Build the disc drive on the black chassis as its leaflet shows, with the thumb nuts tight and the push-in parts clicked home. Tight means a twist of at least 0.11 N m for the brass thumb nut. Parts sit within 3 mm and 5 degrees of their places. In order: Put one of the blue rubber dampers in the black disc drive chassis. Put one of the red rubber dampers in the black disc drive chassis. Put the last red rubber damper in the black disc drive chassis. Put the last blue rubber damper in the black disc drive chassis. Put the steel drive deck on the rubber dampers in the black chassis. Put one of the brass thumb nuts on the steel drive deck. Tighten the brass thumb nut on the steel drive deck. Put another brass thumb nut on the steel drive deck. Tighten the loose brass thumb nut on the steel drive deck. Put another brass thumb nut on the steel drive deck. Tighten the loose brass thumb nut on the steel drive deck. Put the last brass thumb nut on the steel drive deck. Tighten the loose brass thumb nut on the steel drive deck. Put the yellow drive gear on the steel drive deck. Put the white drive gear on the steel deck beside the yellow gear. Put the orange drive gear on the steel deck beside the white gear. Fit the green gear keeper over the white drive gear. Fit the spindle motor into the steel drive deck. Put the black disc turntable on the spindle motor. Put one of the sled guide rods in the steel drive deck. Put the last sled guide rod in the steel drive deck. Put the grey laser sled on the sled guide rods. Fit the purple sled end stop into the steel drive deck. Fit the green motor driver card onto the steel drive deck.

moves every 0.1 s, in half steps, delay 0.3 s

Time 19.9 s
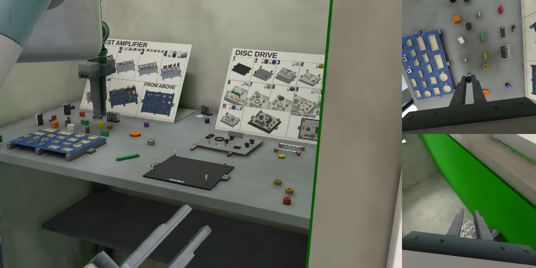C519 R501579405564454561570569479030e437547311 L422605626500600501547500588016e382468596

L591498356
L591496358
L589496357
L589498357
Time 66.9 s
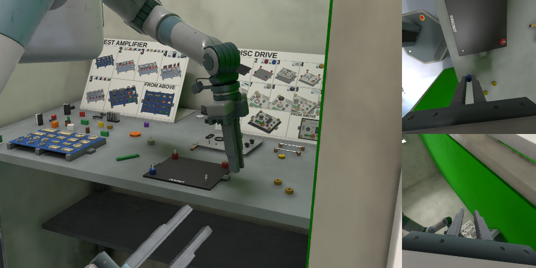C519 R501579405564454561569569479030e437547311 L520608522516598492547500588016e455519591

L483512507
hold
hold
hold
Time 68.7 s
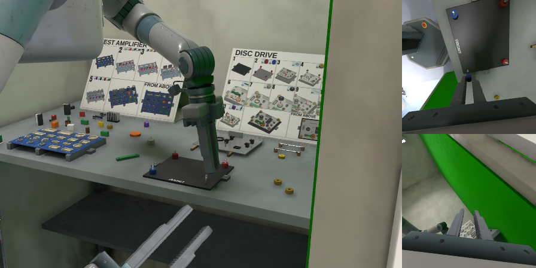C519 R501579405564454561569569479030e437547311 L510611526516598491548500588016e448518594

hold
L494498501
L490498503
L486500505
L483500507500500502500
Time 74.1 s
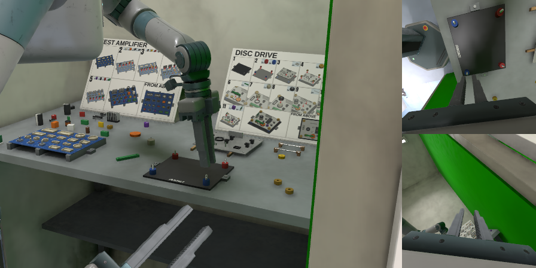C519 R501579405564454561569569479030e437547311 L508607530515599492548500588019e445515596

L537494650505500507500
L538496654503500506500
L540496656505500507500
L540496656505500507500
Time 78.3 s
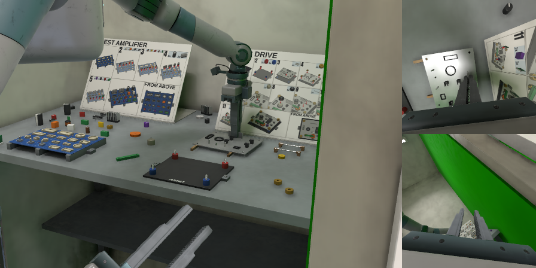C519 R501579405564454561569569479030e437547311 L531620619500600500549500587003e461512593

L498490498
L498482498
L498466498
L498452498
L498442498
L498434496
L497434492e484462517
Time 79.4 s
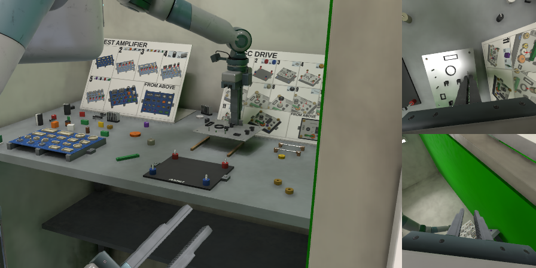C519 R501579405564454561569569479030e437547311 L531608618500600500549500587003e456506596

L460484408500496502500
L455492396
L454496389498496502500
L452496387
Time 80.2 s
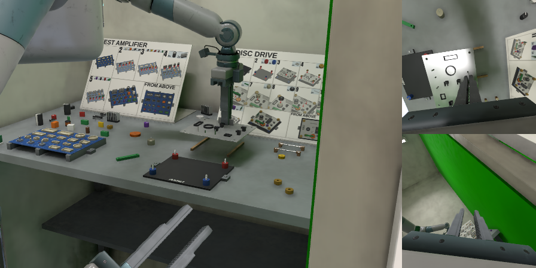C519 R501579405564454561569569479030e437547311 L521602594500600501546499589003e444500601

L452498387498496502500
L455500394
L459506402498496502500
L467516423
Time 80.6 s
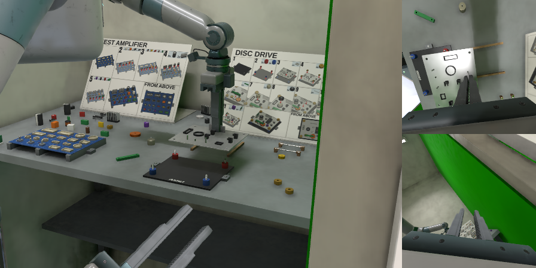C519 R501579405564454561569569479030e437547311 L513602577501600501544499590003e440500602

L475526444
L483534466
L492536481
L497530492
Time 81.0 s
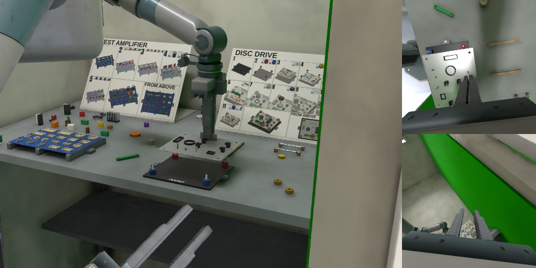C519 R501579405564454561569569479030e437547311 L507604561500600501543499591003e440503601

L498524496
L498514498
hold
hold
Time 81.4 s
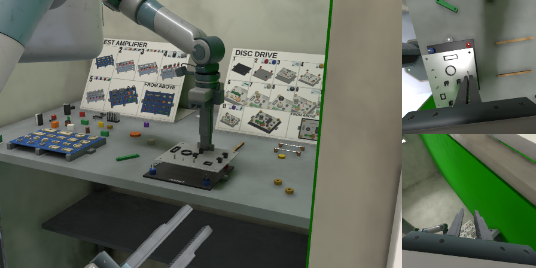C519 R501579405564454561569569479030e437547311 L506610559500600500543500590003e441506600

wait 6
L496496500
L492496501
L488496503
L486498505
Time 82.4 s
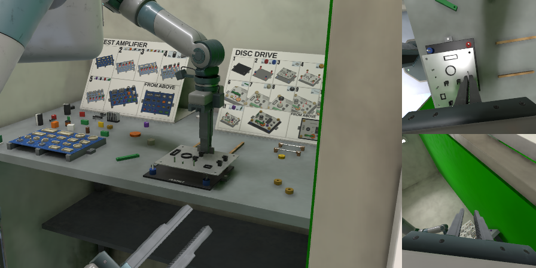C519 R501579405564454561569569479030e437547311 L506611559500600500543500590003e442507599

L483498507
L483498507498500500500
L485498507
L486498505
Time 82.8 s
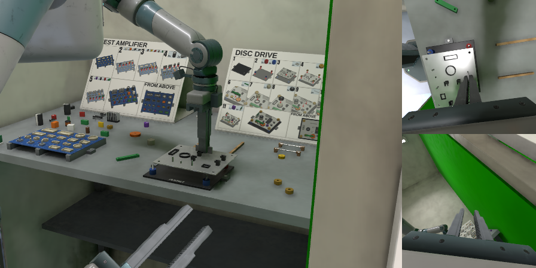C519 R501579405564454561569569479030e437547311 L505611560500600500543500590003e440506600

L486498505
L486500505
L488502505
L492504501
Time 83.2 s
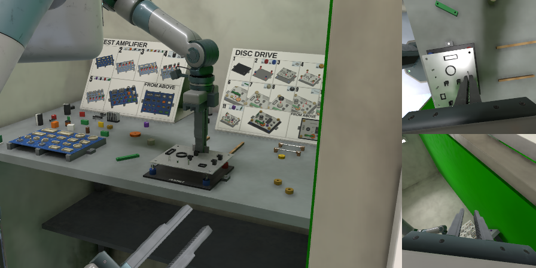C519 R501579405564454561569569479030e437547311 L502611561500600500543500590003e438505600

L494506499
L496510498
L498512498
L498512498
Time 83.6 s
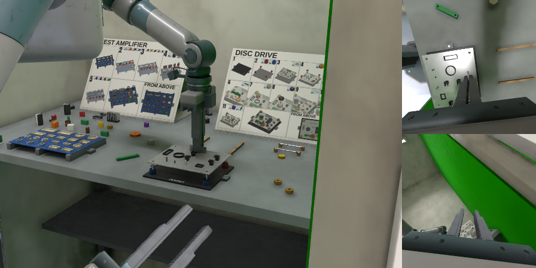C519 R501579405564454561569569479030e437547311 L501612562500600500543500590003e436505600

L498512498
L498514498
L498514498
L498512498
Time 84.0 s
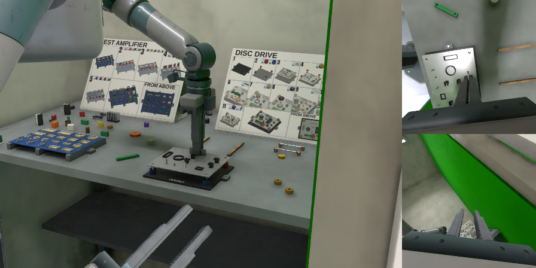C519 R501579405564454561569569479030e437547311 L501614562500600500543500590003e437506600

L498508498
hold
hold
hold
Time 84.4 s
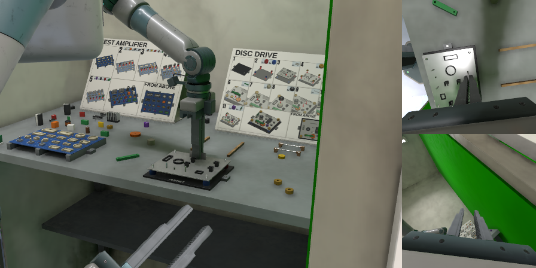C519 R501579405564454561569569479030e437547311 L501617562500600500543500590003e437507600

L498498498
L498498498500500500515
L498498498500500500507
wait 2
L500496498
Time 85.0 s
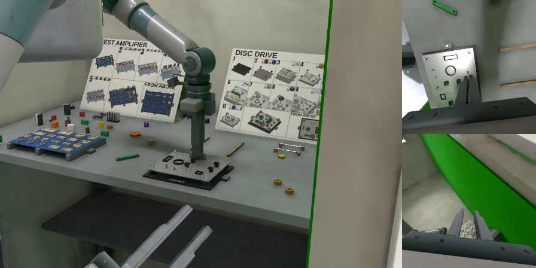C519 R501579405564454561569569479030e437547311 L500617562500600500543500590019e437508600

L500488498
L500480498
L498464500
L496452500
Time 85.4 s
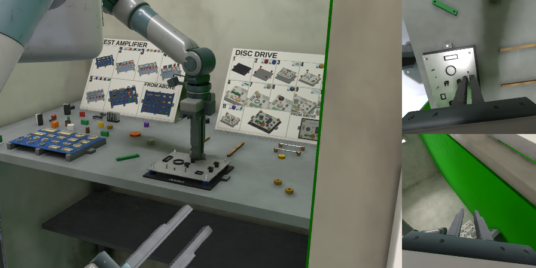C519 R501579405564454561569569479030e437547311 L501617562500600500543500590010e437507600

L491442505500496500500
L487442511500490500520e477462514
L471446530500476500500
L454456548500460500500
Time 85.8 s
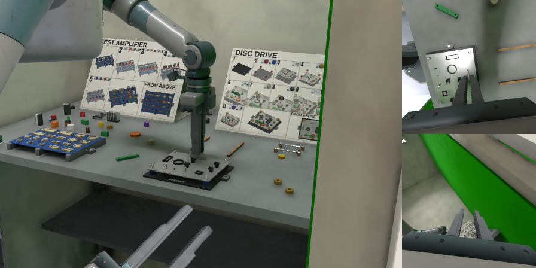C519 R501579405564454561569569479030e437547311 L500612562500600500543500590010e436506600

L431472572500442500500
L413484593500426500500
L400494608500416500500
L393496615500410500500
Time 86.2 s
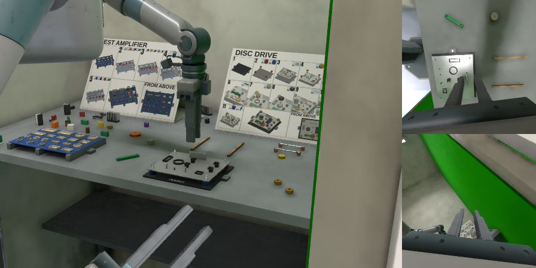C519 R501579405564454561569569479030e437547311 L496604567500600500530500595030e431500603

L391498617500408500500
L391496617500406500500
L391496619500406500500
L391498619500406500500
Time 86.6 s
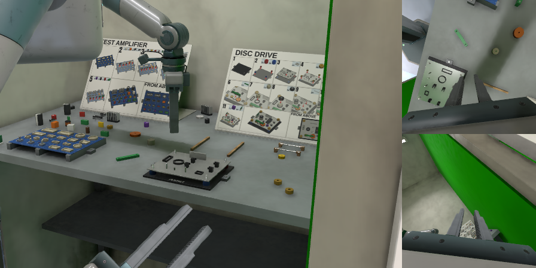C519 R501579405564454561569569479030e437547311 L481603583500600500485500599030e414492603

L391498619502406500500
L391498619502406500500
L391498617502406500500
L391496617500406500500
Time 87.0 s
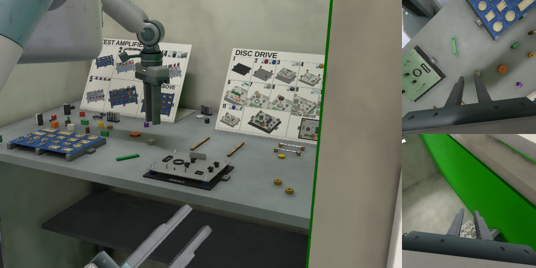C519 R501579405564454561569569479030e437547311 L462603605500600499434501575030e397480601

L391496617500406500500
L393496619502406500500
L398500613502412500500
L404504604502418500500
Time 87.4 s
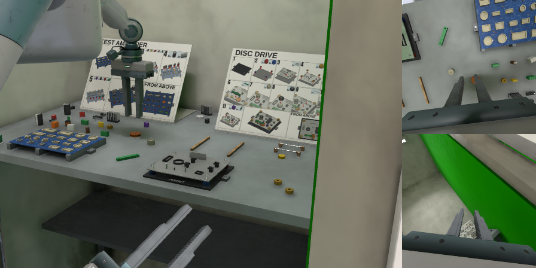C519 R501579405564454561569569479030e437547311 L445603623500600499405501532030e390475599

L420512585502432500500
L440518567502448500500
L460526541502466500500
L480528522
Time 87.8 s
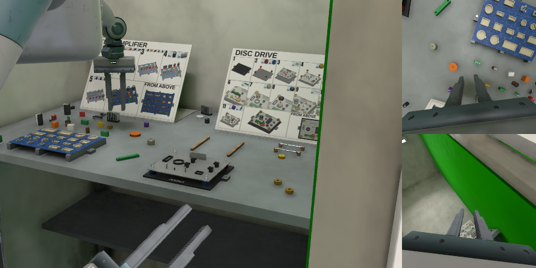C519 R501579405564454561569569479030e437547311 L430604640501600500401501486030e389474599

L491526509
L496520502500498502500
L498512500
hold
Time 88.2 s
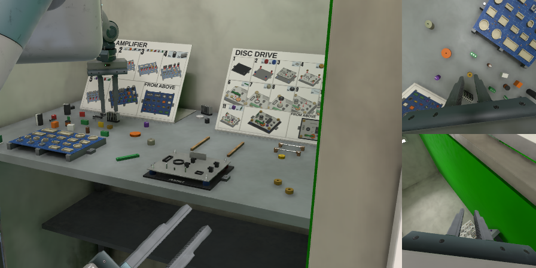C519 R501579405564454561569569479030e437547311 L425608646501600500404501472030e391476600

hold
hold
hold
hold
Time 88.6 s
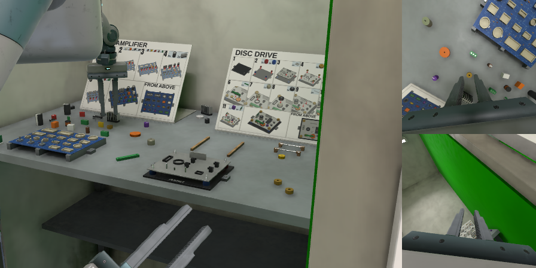C519 R501579405564454561569569479030e437547311 L424610646500600500404500471030e393478600

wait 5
L502496496
hold
hold
hold
hold
L500496498500496500500
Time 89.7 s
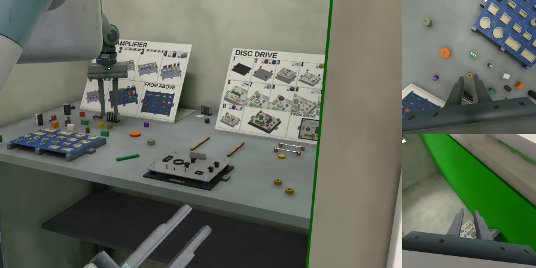C519 R501579405564454561569569479030e437547311 L425610646500600500404500472030e393478600

L500496498500490500500
L498494500500472500500
L498494500500452500500
L498494500500424500500
L500494500500402500500
L500496500502390500500
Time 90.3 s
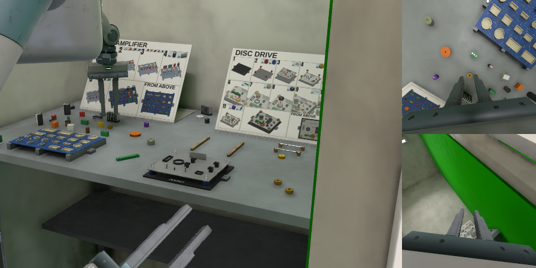C519 R501579405564454561569569479030e437547311 L425610646500600500406500467030e393478600

L500498500502388500500
L498500500500400500500
L498502500500420500500
L500502500500446500500
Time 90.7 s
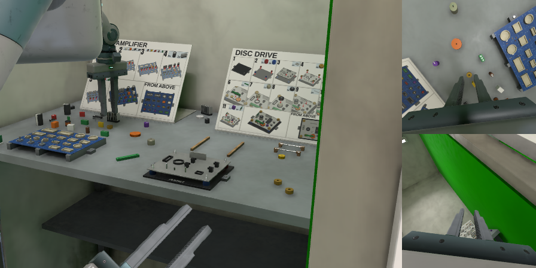C519 R501579405564454561569569479030e437547311 L424609646500600500430500428030e392478600

L500502498500470500500
L500500498500486500500
hold
hold
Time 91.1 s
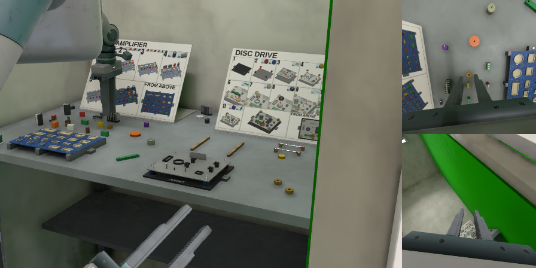C519 R501579405564454561569569479030e437547311 L424610646500600500471500404030e393478600

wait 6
L500500498
L500508498
L500524498
L500540498
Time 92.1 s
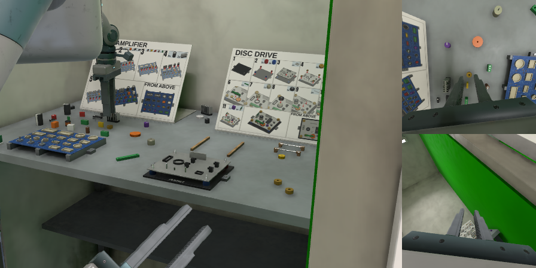C519 R501579405564454561569569479030e437547311 L424610646500600500477500403030e393478600

L500552498
L498554500502500500500
L500544498
L498530500
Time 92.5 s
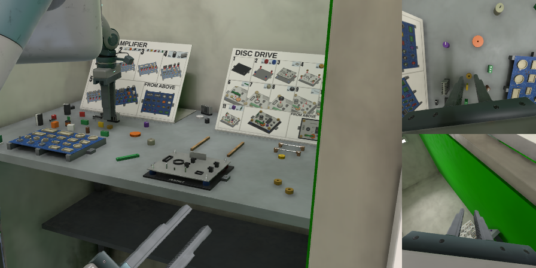C519 R501579405564454561569569479030e437547311 L424615646500600500477500403030e395482601

L500514498
hold
hold
L500498498
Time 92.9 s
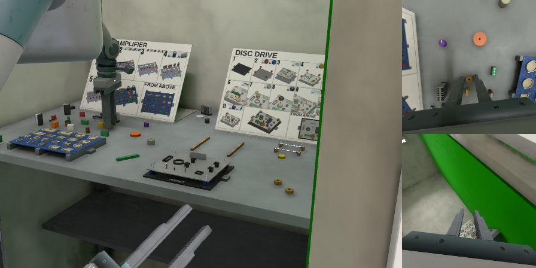C519 R501579405564454561569569479030e437547311 L424621647500600500477500403030e398487601

hold
L500498498500500500469
hold
hold
hold
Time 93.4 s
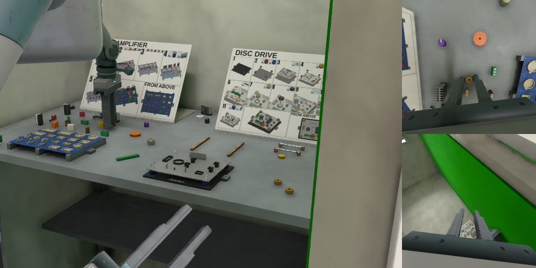C519 R501579405564454561569569479030e437547311 L424622646500600500477500403029e398487601

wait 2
L500488498
L500478498
L500460498
L500444498
L500432496
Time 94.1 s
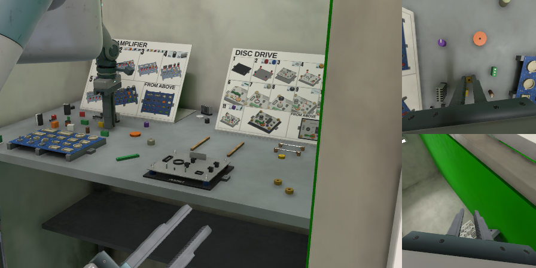C519 R501579405564454561569569479030e437547311 L424622646500600500477500403018e398487601

L505430490500502498500
L516436477500504500500
L532446459500508500500
L554464433498514500500
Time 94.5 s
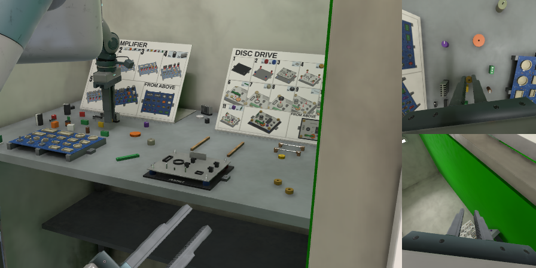C519 R501579405564454561569569479030e437547311 L424615646500600500477500403018e395481601

L572478408498520500500
L588490387498524500500
L599494376500526500500
L604498371500528500500
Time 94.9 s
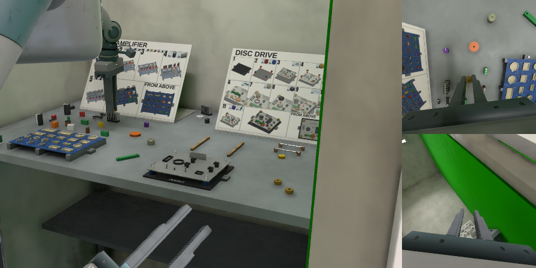C519 R501579405564454561570569479030e437547311 L428606642500600501474501403018e391474599

L604498369500528498500
L606498369500528498500
L604498369498528498500
L606496369498528500500
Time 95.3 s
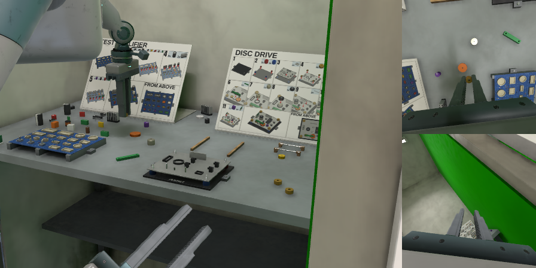C519 R501579405564454561569569479030e437547311 L445605621500600501459500409018e392475600

L604498369498528500500
L604498371500528500500
L598500374500526500500e576564509
L588506389500522500500e576566505
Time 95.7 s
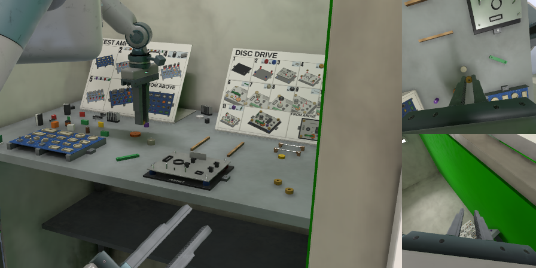C519 R501579405564454561569569479030e437547311 L459605603500600500447500415018e396480601

L572512408500518500500e570558502
L550520436500514500500e552550499
L530524458e536538497
L514522479e522522498
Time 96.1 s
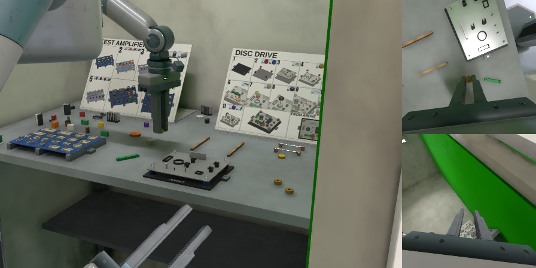C519 R501579405564454561569569479030e437547311 L477606582500600500435500424018e410493603

L505518488
L500510496
hold
hold
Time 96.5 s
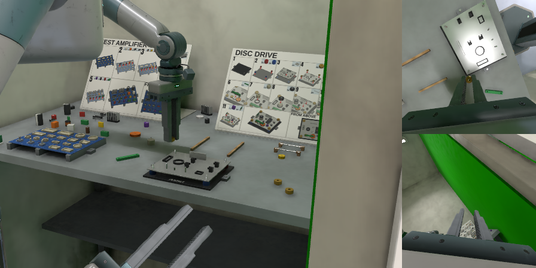C519 R501579405564454561569569479030e437547311 L482609576500600500431500427018e415498602

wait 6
L500498496
L505500494
L507500491
L509500489
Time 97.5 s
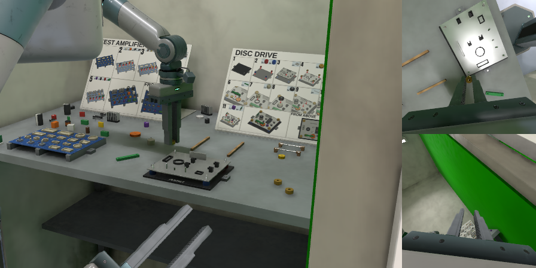C519 R501579405564454561569569479030e437547311 L482611576500600500431500427018e415498602

L509500487
L509502489
L507504491
L503508494
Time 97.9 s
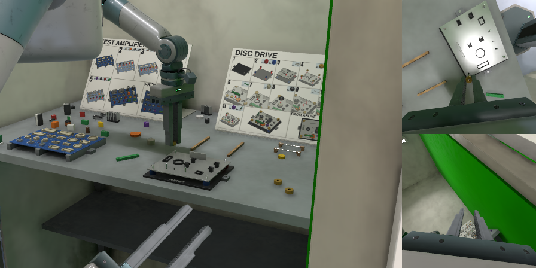C519 R501579405564454561569569479030e437547311 L483611574500600500431500428018e416499602

L500508496
L500510496
L500512498
L500514498
